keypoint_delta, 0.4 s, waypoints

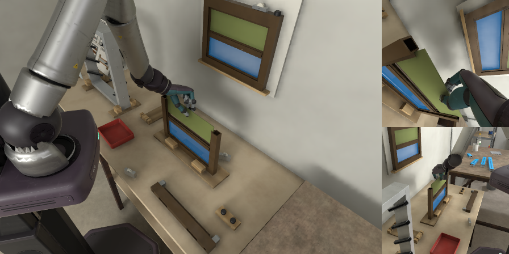R -7 600 725, 39 85 -35, 71 -4 70, 0, tips 16 39 124, 23 53 126, 6 53 126, -10 43 56, -22 42 51. Camera 845, 0 68 73, 100 0 0

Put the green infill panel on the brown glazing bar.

R500522499500499501500499501t502517493i499491497m499492496r500500500l501500500
